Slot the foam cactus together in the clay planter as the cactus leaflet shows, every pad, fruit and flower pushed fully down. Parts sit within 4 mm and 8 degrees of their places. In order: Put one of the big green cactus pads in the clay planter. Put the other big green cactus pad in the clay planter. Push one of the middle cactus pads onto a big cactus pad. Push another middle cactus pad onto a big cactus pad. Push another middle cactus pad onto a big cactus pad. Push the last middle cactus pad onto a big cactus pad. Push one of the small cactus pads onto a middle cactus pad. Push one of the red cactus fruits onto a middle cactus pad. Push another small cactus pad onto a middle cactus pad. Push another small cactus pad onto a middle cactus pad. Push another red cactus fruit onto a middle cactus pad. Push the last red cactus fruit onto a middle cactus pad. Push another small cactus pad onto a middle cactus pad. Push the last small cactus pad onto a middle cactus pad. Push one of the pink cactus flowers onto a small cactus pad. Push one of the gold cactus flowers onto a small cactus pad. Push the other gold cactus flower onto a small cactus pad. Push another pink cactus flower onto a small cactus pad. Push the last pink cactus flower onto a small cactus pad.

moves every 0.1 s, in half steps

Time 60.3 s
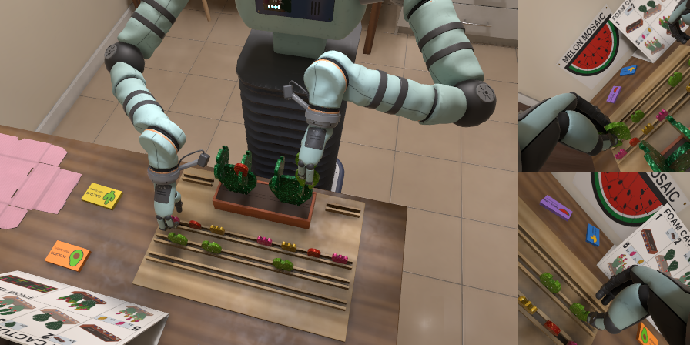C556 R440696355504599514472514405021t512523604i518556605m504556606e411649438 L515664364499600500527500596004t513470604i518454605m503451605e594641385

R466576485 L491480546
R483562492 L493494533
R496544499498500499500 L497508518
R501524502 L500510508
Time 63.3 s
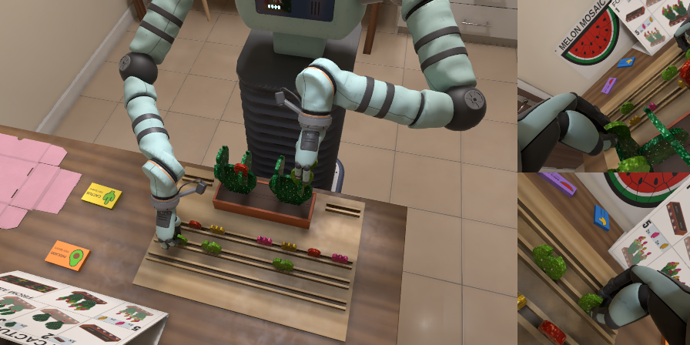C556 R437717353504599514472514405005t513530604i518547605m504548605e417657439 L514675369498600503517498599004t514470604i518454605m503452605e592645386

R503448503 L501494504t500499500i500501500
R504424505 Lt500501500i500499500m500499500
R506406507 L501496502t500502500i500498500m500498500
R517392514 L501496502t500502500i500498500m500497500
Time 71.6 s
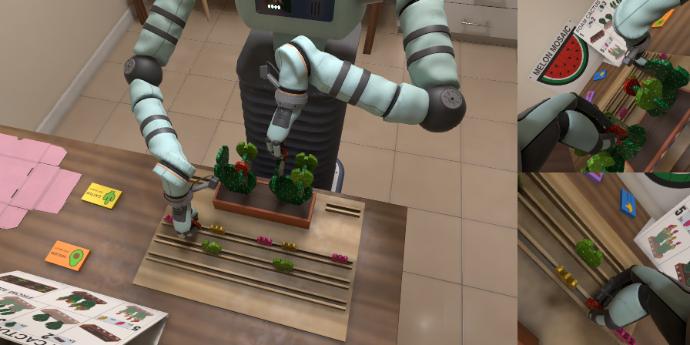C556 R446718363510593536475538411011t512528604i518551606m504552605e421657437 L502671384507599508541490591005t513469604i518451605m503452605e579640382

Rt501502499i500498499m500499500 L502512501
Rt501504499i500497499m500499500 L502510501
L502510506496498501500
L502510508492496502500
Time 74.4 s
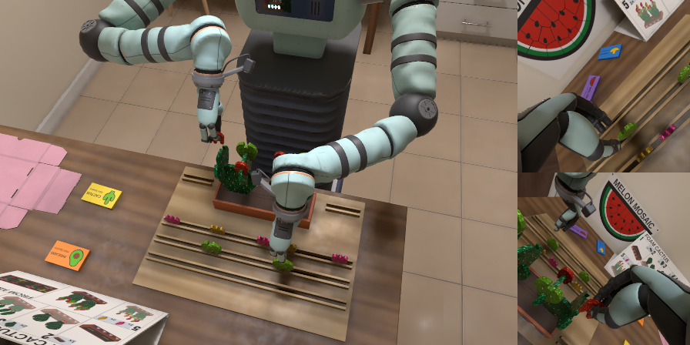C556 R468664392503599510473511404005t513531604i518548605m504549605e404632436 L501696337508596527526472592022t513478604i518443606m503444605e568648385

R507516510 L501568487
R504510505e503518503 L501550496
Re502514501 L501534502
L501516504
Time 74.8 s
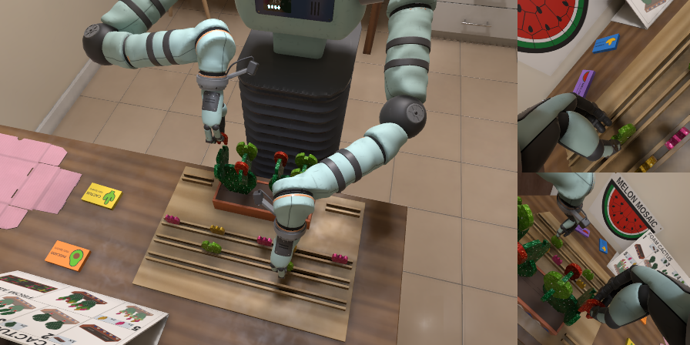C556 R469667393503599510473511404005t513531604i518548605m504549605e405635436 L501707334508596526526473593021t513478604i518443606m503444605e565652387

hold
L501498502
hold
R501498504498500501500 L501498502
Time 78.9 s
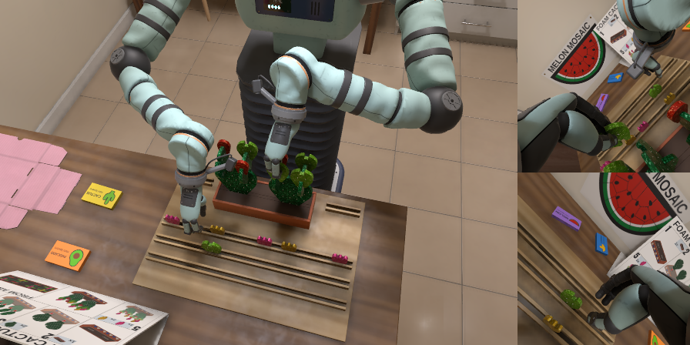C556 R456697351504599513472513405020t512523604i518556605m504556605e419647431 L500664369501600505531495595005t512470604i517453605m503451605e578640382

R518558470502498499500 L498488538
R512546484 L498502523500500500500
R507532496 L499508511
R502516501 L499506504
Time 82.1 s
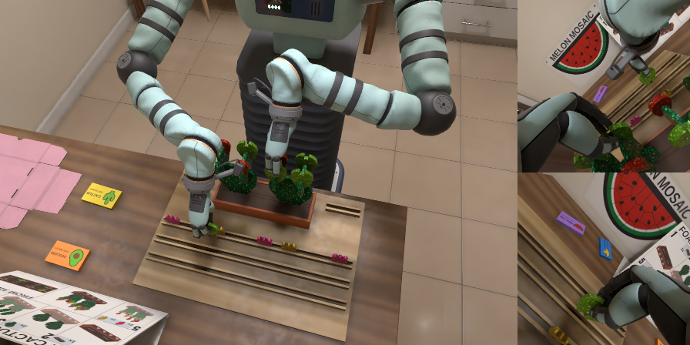C556 R460695351503600509473509404005t513530604i517547605m504548605e421649430 L499670374499600505520496598014t512474604i517447605m503447605e576644383

R508428541496500501500 L522454481
R509432545496500501500 L542462459504502499500t501503500i500497500m500498500
R512434551494500502500 L564484440508502498500m500497500e559506510
R513436552494500502500 L577506428508502498500t500503500e566522520
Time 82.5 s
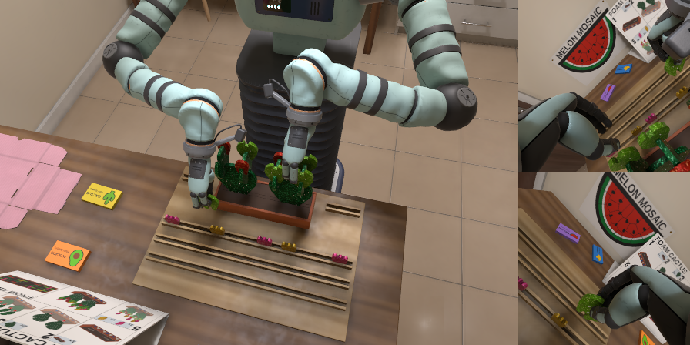C556 R462681362502600504473504404005t513530604i517547605m504548605e413645433 L510665363500600509521491597019t513476604i517445605m503445605e585640382

R512438555495500504500 L578526425507504496500e564526525
R512440557495500504500 L573540429507504496500t500501500e552528529
R513446559496500501500 L567556435510502497500
R510452557496500501500 L560572441510502497500
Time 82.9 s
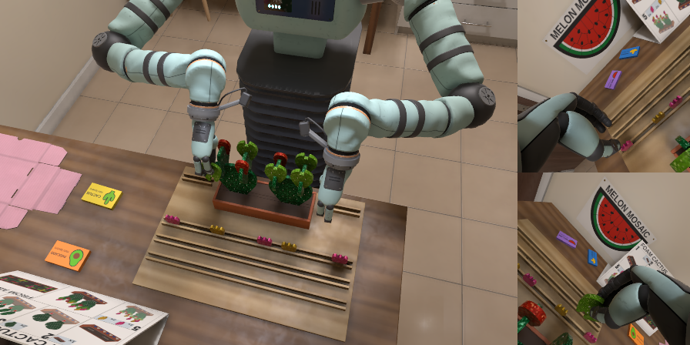C556 R464670372500600499473499404005t513530604i517547605m504548605e408640436 L524674349503599515523484596021t513477604i517444605m503444605e597646388

R511460553 L550584450507504496500
R509468547500500500500 L540594459507504496500
R508480541498500501500 L529598471508502498500
R508490535 L520596482506502498500
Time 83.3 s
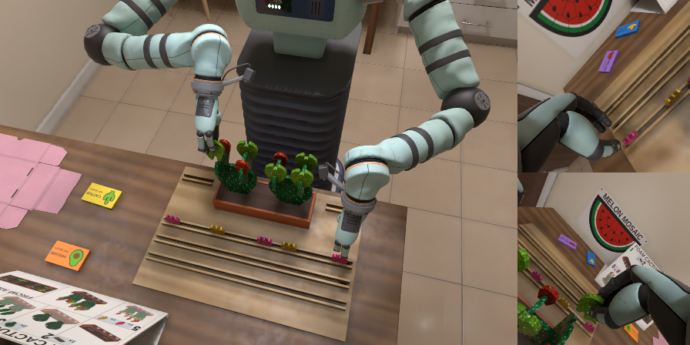C556 R466663383500600496473496404005t513530604i517547605m504548605e405636437 L534697339506597523525476594021t513477604i517444605m503444605e599653393

R504502522 L510584491504502499500
R501508510 L503568497502502499500
R501506504 L499552502
L499536502
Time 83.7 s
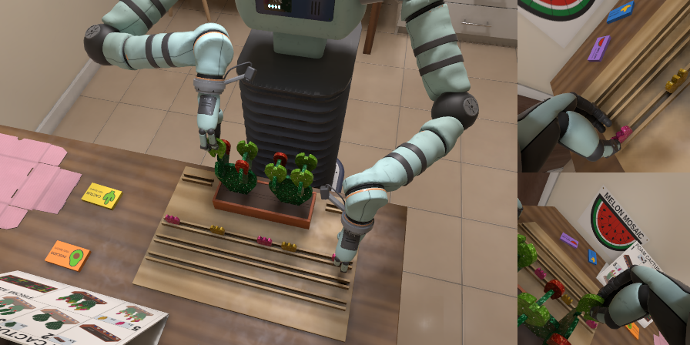C556 R466665385500600497473497404005t513530604i517547605m504548605e405636437 L535712338507597525526474593021t513477604i517444605m503444605e596658396

L499516502499500498500
Rm500498499
hold
hold
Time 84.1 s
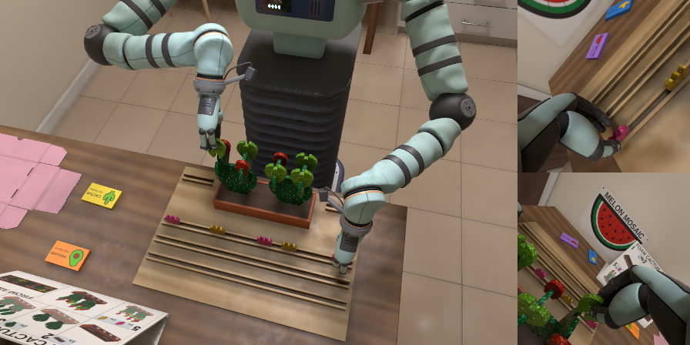C556 R466665385500600497473497404005t513530604i517547605m504548605e405636437 L535713338507596525526474593021t513477604i517444605m503444605e596659396

hold
hold
R499498502 L501498502
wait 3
R503502503501498504500 L499506502
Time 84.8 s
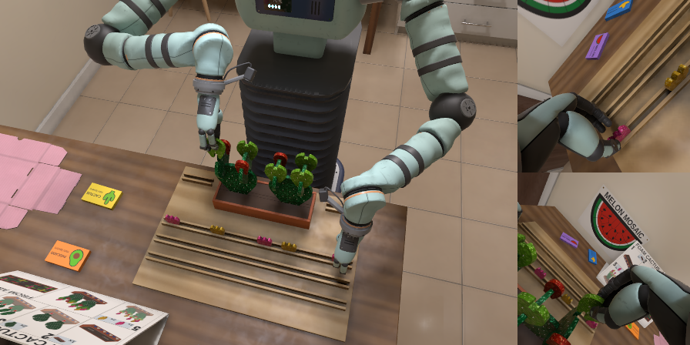C556 R466665385500600497473497404005t513530604i517547605m504548605e405636437 L535713338507597525526474593021t513477604i517444605m503444605e596659396

R502508501504496505500 L499516502
R502512501 L501522502
R501514502 L501520502t500497500i500503500m500503500
R501514502 L501514504t500495500i500506500m500505500
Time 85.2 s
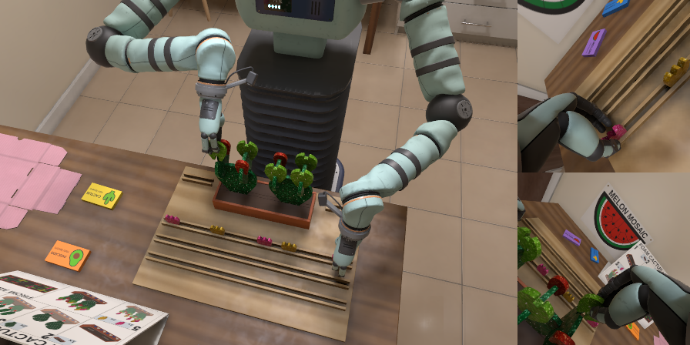C556 R467668385498600499475498403005t513530604i517547605m504548605e406637437 L535718338507596525526474593020t513477604i517445605m503444605e594661397

R501512502 L501508504
R501512502 L501504502t500496500i500505500m500505500
R500510500 Lt500496500m500504500
R500510500 Lt500499500m500501500
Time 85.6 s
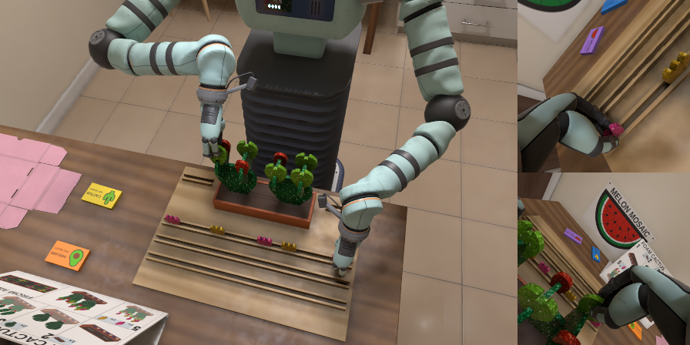C556 R467671384498600499475498403005t513530604i517547605m504548605e406640438 L535720338507596525526474593009t513472604i517451606m503450605e594661397

R501512502 Lt500496499i500504499m500501500
R499512502
R499508502 Li500504499
Lm500501499
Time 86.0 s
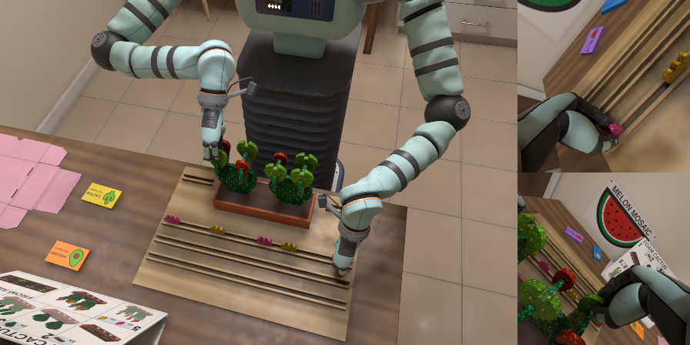C556 R466674384498600499475498403005t513530604i517547605m504548605e406642439 L535720338507597525526474593006t513470604i518453605m503451605e594661397

R501498502
hold
Lm500501500
Rt500502500 L501494502
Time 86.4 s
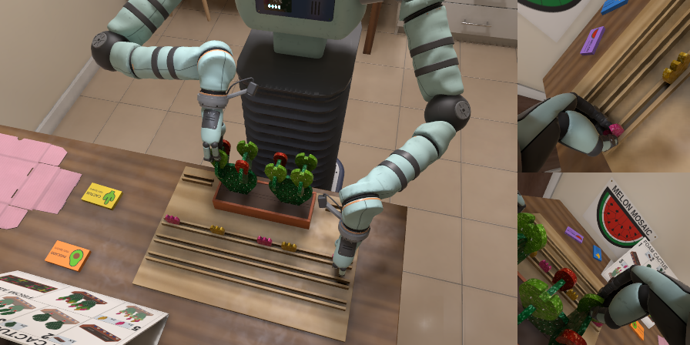C556 R466674384498600498475498403005t513530604i517547605m504548605e406642439 L535720338507597525526474593006t513470604i518453605m503451605e594661397

R501496502t500501500i500499500m500499500 L499476502501502502500
R501494502t500499500i500501500m500501500 L499452504501506502500
Rt500499500i500502500m500502500 L498428509499518502500
Rt500498500i500502500m500503500 L494412514497534503500t501497499
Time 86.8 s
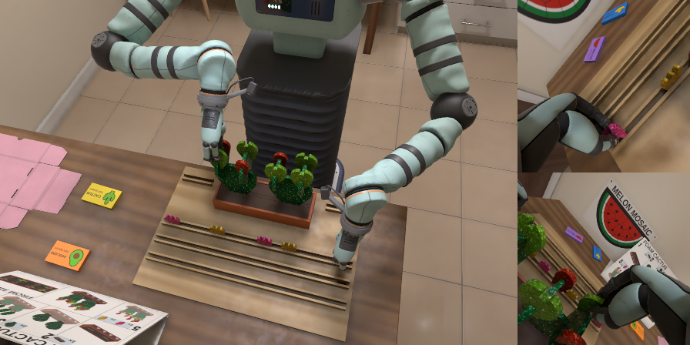C556 R466674384498600498475498403007t513529604i517548605m504548605e406642439 L535711339508597524533475591005t513470604i518453605m503452605e597658396

R501494504t500497500i500503500m500503500 L490406524497546505500
R499490504i500503500m500504500 L487406533498554507500
R499472504i500503500 L484412538498556507500
R500456500502500501500t500499500 L483420540500556506500
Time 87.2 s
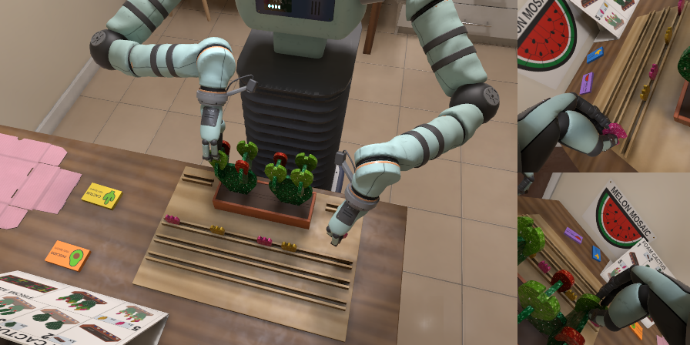C556 R466671384498600498475498403013t513527604i517552605m504553605e406640438 L532691345512598517566480573005t513470604i518453605m503452605e604651394

R494466473518500497500t500499500 L482426545500556506500
R488490443536502488500t500496500i500504500m500503500 L480430547498556507500
R484528432547504484500e534506467 L478434548498556507500
R484564432549502484500 L477436550498556507500
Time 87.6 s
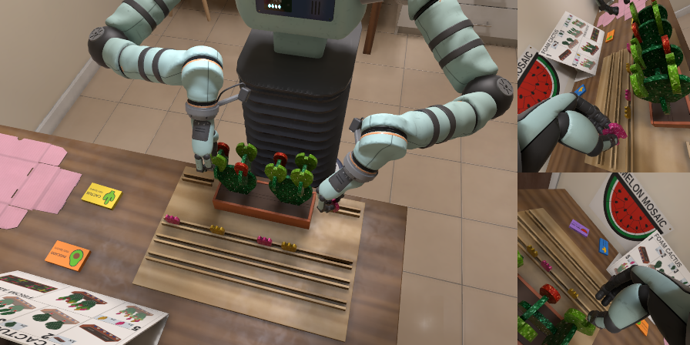C556 R464670375504597523474523406019t512524604i518555605m504555605e410636432 L528676354513599509591485539005t513470604i518453605m503452605e607645392

R486590437542502486500 L476436555498556507500
R486602444530502489500 L474436562498556507500e485482485
R489610455 L472440568500556506500e481486485
R491610469502500499500 L471448573500552506500e477486484
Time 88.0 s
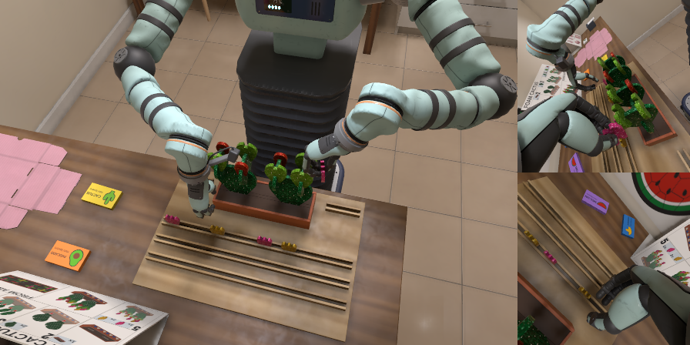C556 R462692362513588546476548416021t512523604i518556605m504556605e423644426 L522663367510599502599490498005t513470604i518453605m503452605e605640389

R494598481 L471464571499544504500
R497582490 L472482562499536504500
R497562497 L481504541501524502500
R498542501 L491518519501512502500
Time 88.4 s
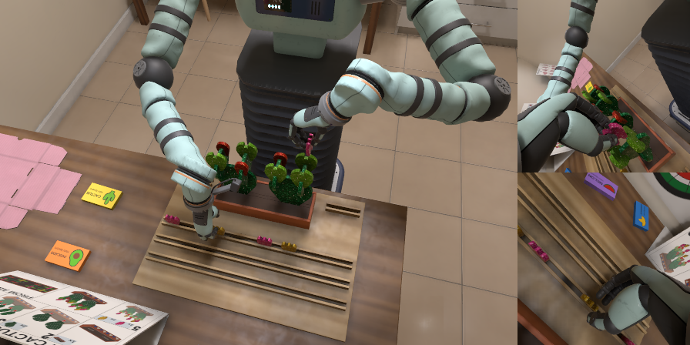C556 R461710359513588547476548416021t512523604i518556605m504556605e431651426 L517659379508600498596492472005t513470604i518453605m503452605e601640387

R499520502 L496514507
hold
hold
hold
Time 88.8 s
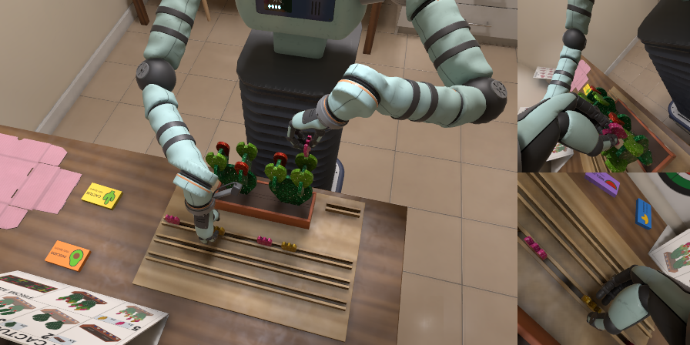C556 R461713359513588546476547415021t512523604i518556605m504556605e431652426 L517662380507600498595493470005t513470604i518453605m503452605e600642388

hold
hold
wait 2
R501506504 L501500502501494504500
R501516504498500501500 L501506502502488508500
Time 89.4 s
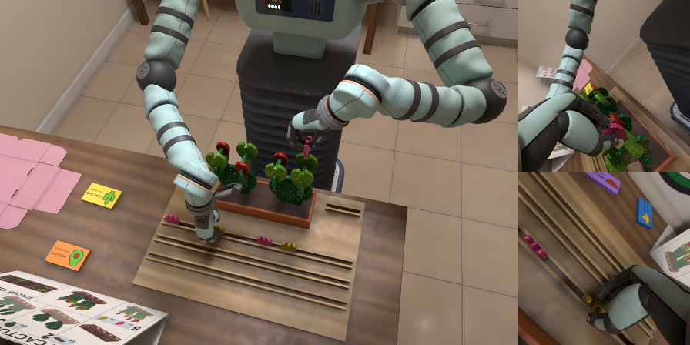C556 R461715359513588546476547415021t512523604i518556605m504556605e431653427 L517662380505600499596495473005t513470604i518453605m503452605e601643388

R501522502 L502512501502492506500
R499520502t500502500i500498500m500498500 L501514502
R499514502t500504500i500496500m500496500 L499514502
R501508502m500496500 L499512502
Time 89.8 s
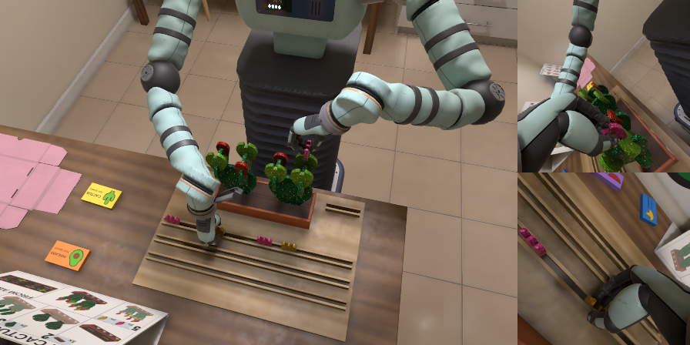C556 R461719359512588545476547415016t513525604i518554605m504553605e433654427 L517666379503600500597497475005t513470604i518453605m503452605e602646390

R499504502t500504500i500496500m500496500 L499510502500496500500
R499502502i500496500m500496500 L499510502500494500500
Rt500503500i500496500m500496500 L499510504500496500500
Rt500503500i500497500 L501506504
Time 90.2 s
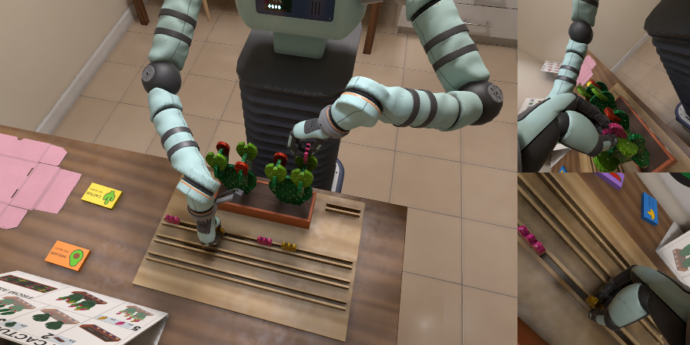C556 R461720359512588545476547415009t513528604i518550605m504549605e434654427 L517668380503600500598497478005t513470604i518453605m503452605e603648392

Rt500501500i500499500m500500499 L501502502
Rt500502499i500499499m500500499
hold
Rt500503499i500497499m500498500
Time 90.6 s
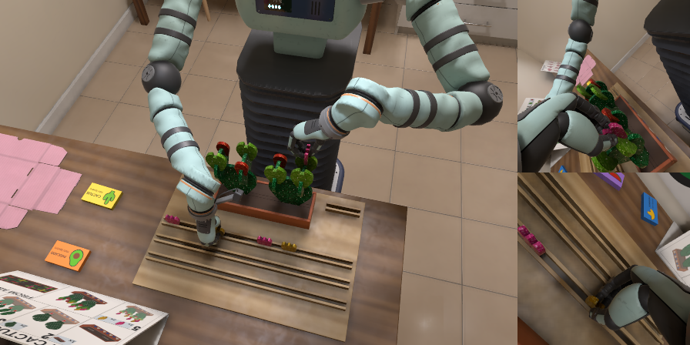C556 R461720359512588545476547415008t513529604i518549605m504549604e434654427 L517669379503600500598497478005t513470604i518453605m503452605e603648392

hold
Ri500498500
R499494504 Lt500499500
R499480504 L499496502i500501500
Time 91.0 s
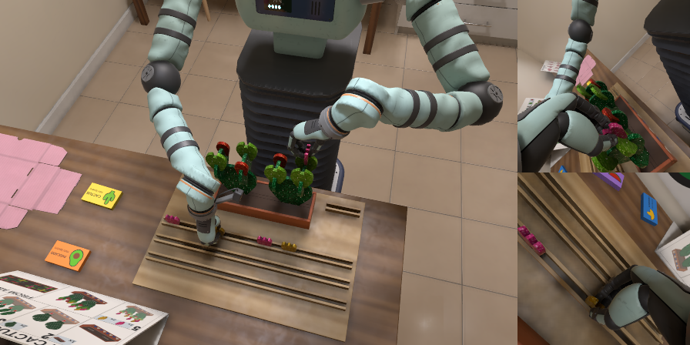C556 R461719359512588545476547415007t513529604i518549605m504549605e434654427 L517669379503600500598497478005t513470604i518453605m503452605e603648392

R501462504 L499494502t500501500i500499500m500499500
R501444504498490499500 Lt500501500i500498500m500498500
R501430504494476495500 Lt500502500i500498500m500497500
R504418505492466494500 L501496504t500503500i500497500m500497500
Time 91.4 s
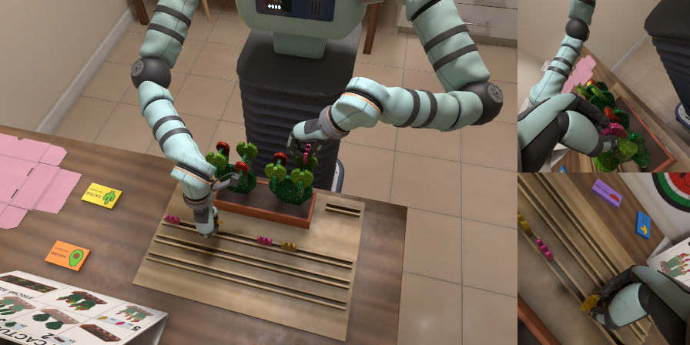C556 R461707359509590543487544411006t513530604i518548605m504548605e428652428 L517668379503600500598497478009t513472604i518451606m503449605e603648392

R505414509492460494500 L501490502i500495500m500497500e496504499
R508416512492456494500 L499474502
R508422514490456495500 L497462497499496498500
R509426516490456493500 L487474468503482495500t500501500
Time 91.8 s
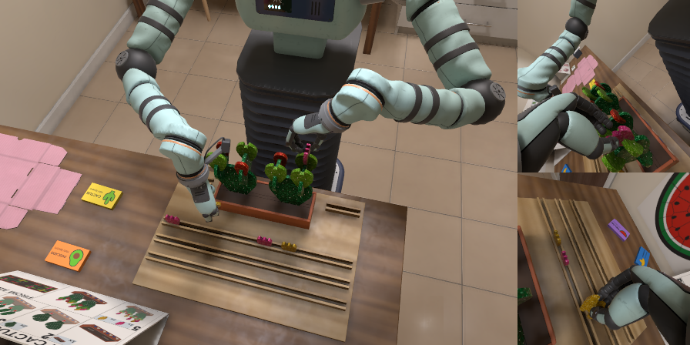C556 R463689361499593537519536409006t513530604i518548605m504548605e421647429 L516663378504600500598496482014t513474604i518447605m503447605e602645390

R511428518491454492500 L476496438505466490500t500504500i500497500m500497500
R514432521491454492500 L473516429507456488500
R515436523492454494500 L474530431506452486500
R518436528490454495500 L478538438506448486500e457504487
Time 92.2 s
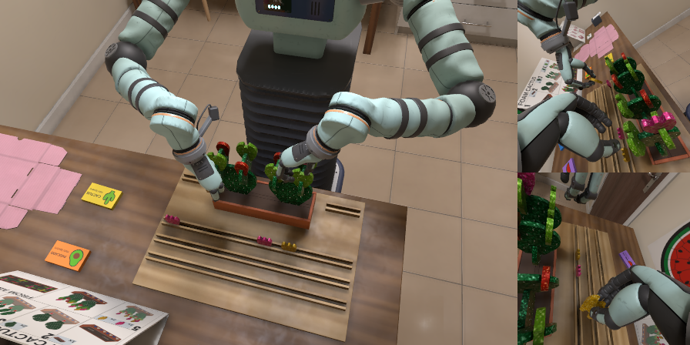C556 R466675365491596528551528419006t513530604i518548605m504548605e416643430 L511668363513599510598486514021t513477604i518444605m503444605e594642385

R522438531490456493500 L481544447506448486500
R525442536491456492500 L483550455506448486500
R529444542491454492500 L487554462506448486500
R533450549490454493500 L491558467506448484500
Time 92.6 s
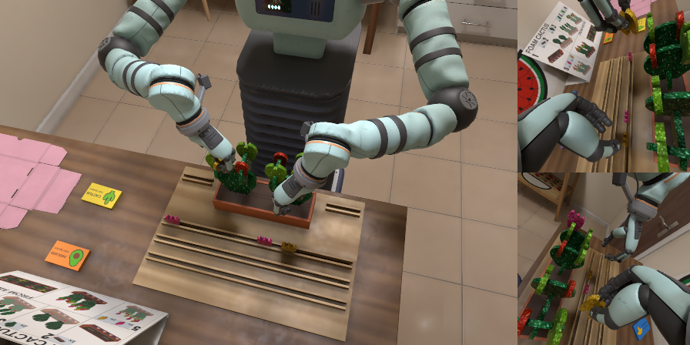C556 R471663373489598516577519439006t513530604i518548605m504548605e413640431 L507680353518596523583473549021t513477604i518444605m503444605e586643384

R536456554492456494500 L492560471506448484500
R541468557492460494500 L491564476506448486500
R541480557492464494500e505514503 L493568481506450486500
R536496552494470495500 L496572485506450486500
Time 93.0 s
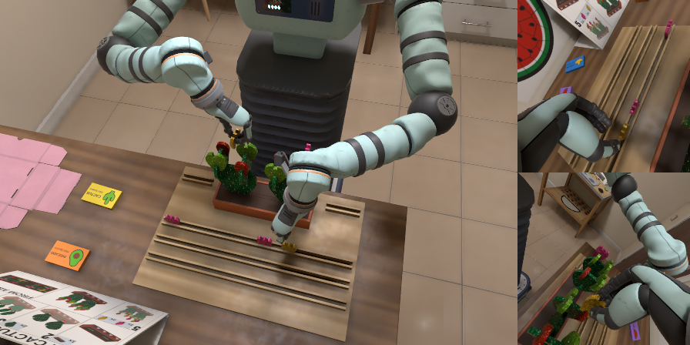C556 R480658385489599505592512463006t513530604i518548605m504548605e412640432 L505695348517592536554460574021t513478604i518444605m503444605e578645384

R531508543497476497500 L497572488506452486500
R520516525499484496500 L498568494505460488500
R510518512499492498500 L501562498504468491500
R504510505 L502550499502478493500
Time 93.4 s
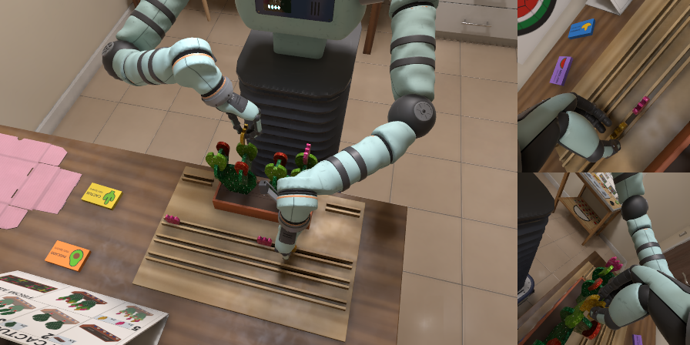C556 R483661389490599503596510473006t513530604i518548605m504548605e413645433 L505710346513588545528453584021t513478604i518444605m503444605e569649386

L501536502499488496500
L501518502
hold
L501498504500500500500
R501498502
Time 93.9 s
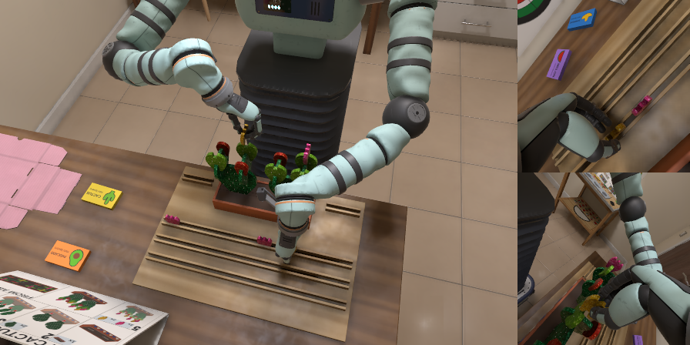C556 R483661389490599503596510473006t513530604i518548605m504548605e413645434 L505713346513588545524453585021t513478604i518444605m503444605e567651387

R501498502499498498500 L501498502
R499498502498498492500 L502506501
R499500502494496487500 L503516503
R497502503492496486500 L503520503
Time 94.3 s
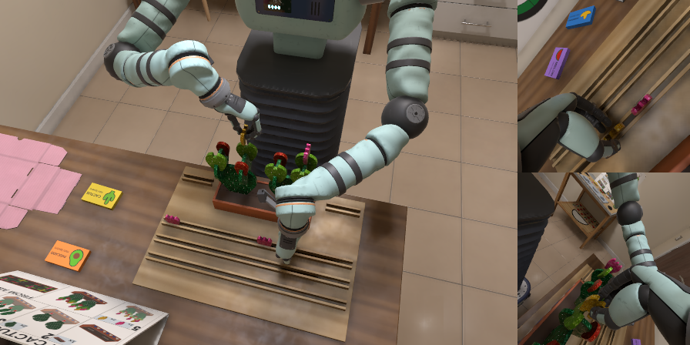C556 R483662389496600501597504474006t513530604i518548605m504548605e413648436 L505716346513588545524453585021t513478604i518444605m503444605e566652387

R497502503495498489500 L502520501t500498501i500503500m500502501
R501510502498498494500 L501514502t500496501i500506500m500504501
R502516501 L501508502t500496500m500505500
R503514503e509520508 Lt500494500i500506500m500506500
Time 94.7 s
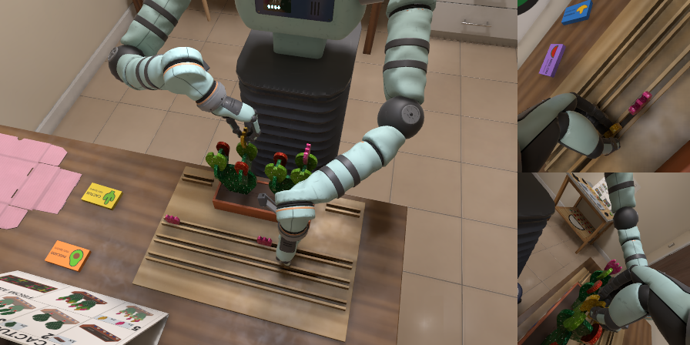C556 R483664389501600499597498476006t513530604i518548605m504548605e413652439 L505720346513588545524453585014t513475605i518449606m503447606e565653388

R501510504 L501500502t500498499i500502499m500502499
R501510502 Lt500495499i500503499m500502499
R501510502
R501506502 Li500503499
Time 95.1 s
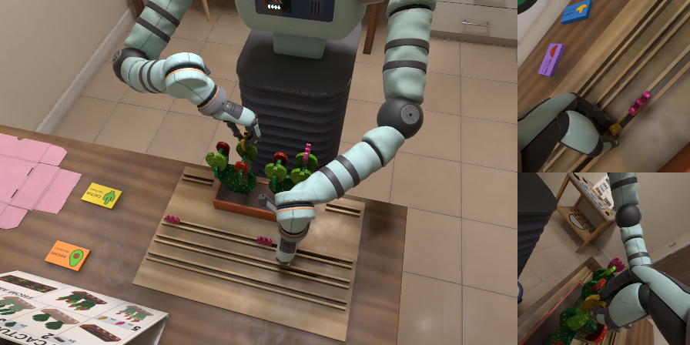C556 R483667389501600499597498476006t513530604i518548605m504548605e414655440 L505720346513588545524453585008t513471604i518451605m503450605e565654388

R502504501
hold
Lm500502499
hold
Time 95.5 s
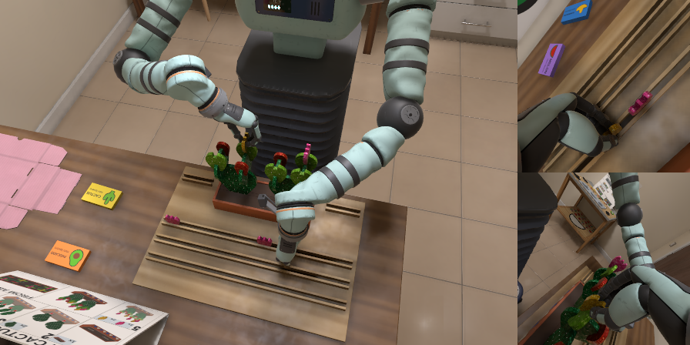C556 R483668389501600499597498476006t513530604i518548605m504548605e414655441 L505720346513588545524453585007t513471604i518451605m503451605e565654388

hold
hold
hold
L503496503
hold
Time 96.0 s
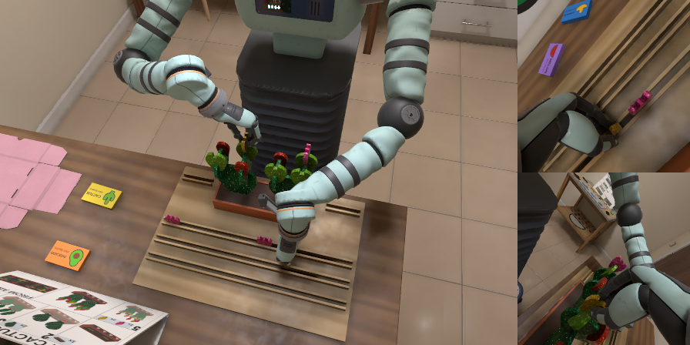C556 R483668389501600499597498476006t513530604i518548605m504548605e414655441 L505720346513588545524453585007t513471604i518452605m503451604e565654388

hold
hold
Rt500501500 L502480501
R501496504t500501500i500499500 L501460502
R501494504t500499500i500501500m500501500 L501444504499510502500
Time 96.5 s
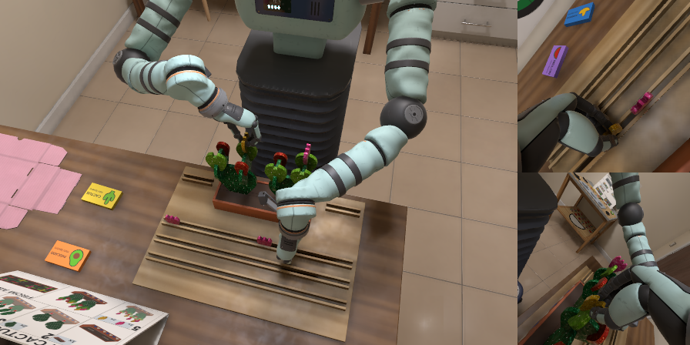C556 R483668389501600499597498476006t513530604i518548605m504548605e414655441 L505716346513588545525453585006t513470604i518452605m503451604e567652387

Rt500498500i500502500m500502500 L502434506497524505500
R501496502t500497500i500503500m500503500 L502428506496534507500i500501500
R501492502500502500500i500503500m500503500 L502424506496540509500
R501472502i500503500m500503500 L502426508497542511500
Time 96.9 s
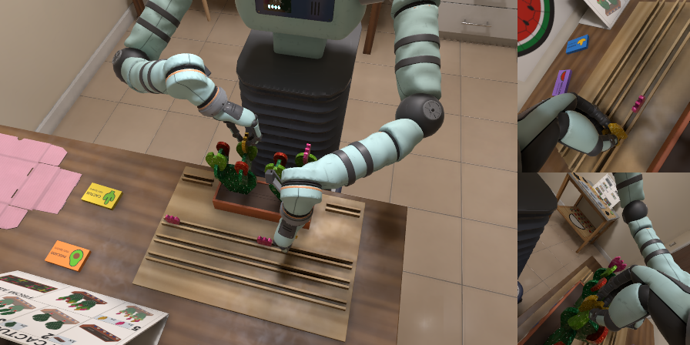C556 R483667389501600499597498475011t512527604i518551605m504551605e414655441 L505701347518591538547458578005t513470604i518453605m503452604e574648385

R493456498500504500500t500499500 L503430510495544512500m500500501
R463458486502518501500i500502500m500502500 L503432512495544510500
R432470472505532503500t500496500i500504500m500504500 L503434512495544510500t500498499
R410492463507544504500t500496501e467482524 L502438514495544510500i500502500
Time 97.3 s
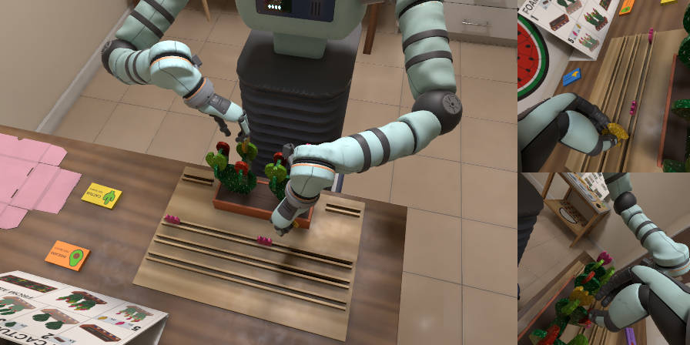C556 R475660386500600501593500462015t512526604i518554605m503554605e408648440 L506687349521594527573466559006t513470604i518452605m503451605e580644383

R403510459510552505500e473492529 L503440516496544509500m500501499
R408524462510556505500e477498528 L505440517496544509500
R417534466508556506500 L508440521495544512500
R427544469508556506500 L511440524495544512500t501497500
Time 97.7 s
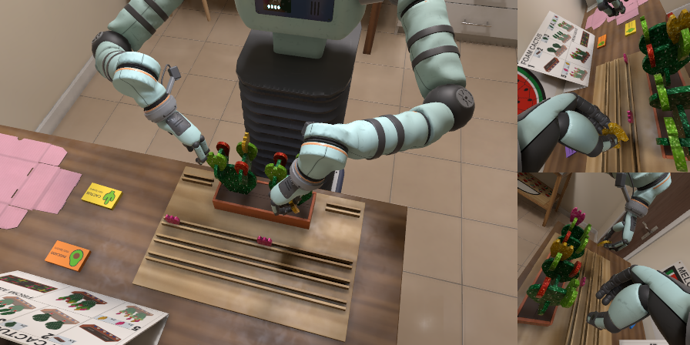C556 R454665377499600509570507429021t512523605i518556605m503556605e403647447 L507674352521597515591475532005t512470604i518453605m503452605e584640382

R433550471508556506500 L512440528496544509500
R438560474510556507500 L511444532496544509500
R445568476510556507500 L514446540495542512500i499502499m500501500
R453576480509556508500e516532506 L517454545496540509500
